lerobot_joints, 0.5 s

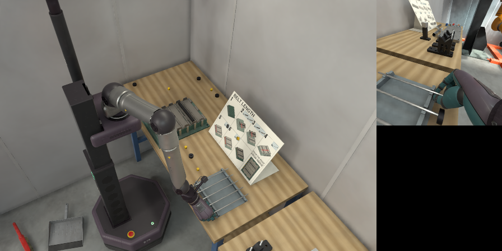R joints 74 76 -3 84 -32 -29 62, 281 -558 27, 49 1 -87, 0 -100 0, 0, tips 15 38 125, 16 57 126, 7 44 75, -10 40 66, -21 39 60. Torso joints 883. Base. Camera -182 -1120 1488, 32 57 -75, 87 -49 1
{"j1.pos": 74.1, "j2.pos": 76.3, "j3.pos": -3.4, "j4.pos": 84.3, "j5.pos": -32.5, "j6.pos": -29.4, "j7.pos": 61.6, "grip.pos": 0, "thumb_x.pos": 15.5, "thumb_y.pos": 38.2, "thumb_z.pos": 125.0, "index_x.pos": 16.3, "index_y.pos": 57.3, "index_z.pos": 125.8, "middle_x.pos": 6.7, "middle_y.pos": 43.5, "middle_z.pos": 74.6, "ring_x.pos": -10.0, "ring_y.pos": 40.1, "ring_z.pos": 66.3, "little_x.pos": -21.3, "little_y.pos": 39.0, "little_z.pos": 59.8, "t1.pos": 882.5, "forward.pos": 0.0, "left.pos": 0.0, "turn_left.pos": 0.0}

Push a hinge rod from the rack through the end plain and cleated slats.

{"j1.pos": 74.0, "j2.pos": 76.5, "j3.pos": -3.5, "j4.pos": 84.3, "j5.pos": -32.2, "j6.pos": -29.6, "j7.pos": 61.4, "grip.pos": 0, "thumb_x.pos": 15.3, "thumb_y.pos": 43.7, "thumb_z.pos": 123.0, "index_x.pos": 16.3, "index_y.pos": 51.9, "index_z.pos": 124.0, "middle_x.pos": 6.7, "middle_y.pos": 43.6, "middle_z.pos": 70.5, "ring_x.pos": -10.0, "ring_y.pos": 40.1, "ring_z.pos": 63.3, "little_x.pos": -20.9, "little_y.pos": 39.0, "little_z.pos": 56.7, "t1.pos": 882.6, "forward.pos": 0.0, "left.pos": 0.0, "turn_left.pos": 0.0}
